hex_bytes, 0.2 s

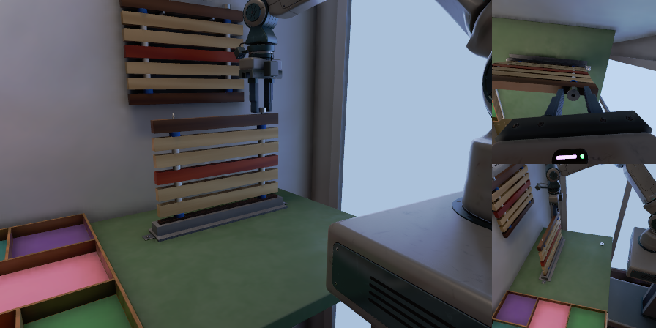R 40 37 857, 0 100 0, 72 0 69, 38. Base. Camera 315, 0 21 98, 100 1 0

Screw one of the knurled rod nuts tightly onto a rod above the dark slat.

800800800800800800FF0800800800
